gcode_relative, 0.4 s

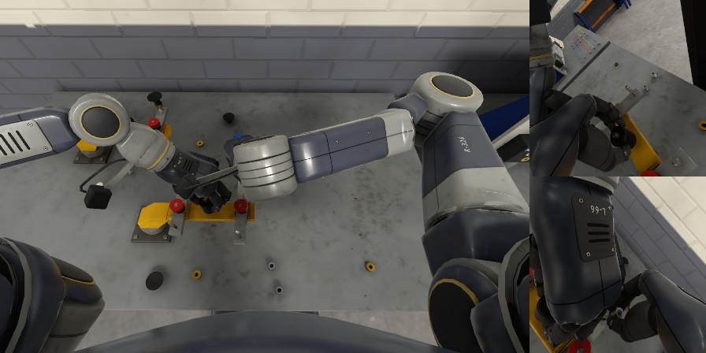R 354 53 159, 3 0 -100, 94 34 3, 6, tips 15 36 124, 24 54 125, 6 59 125, -10 43 56, -22 42 50. L 293 124 149, -1 1 -100, 18 98 1, 25, tips 15 -27 124, 24 -67 125, 6 -67 125, -11 -43 56, -22 -42 51. Base. Head 0 60. Camera 100 1 594, 50 0 -87, 0 -100 0

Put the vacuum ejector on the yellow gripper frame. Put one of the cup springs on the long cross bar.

T1 G91 G1 X0.0 Y0.0 Z-15.4 A0.0 B0.0 C0.0 S0.0
T2 G91 G1 X-0.4 Y-0.7 Z-5.0 A-0.1 B0.5 C0.0 S10.6
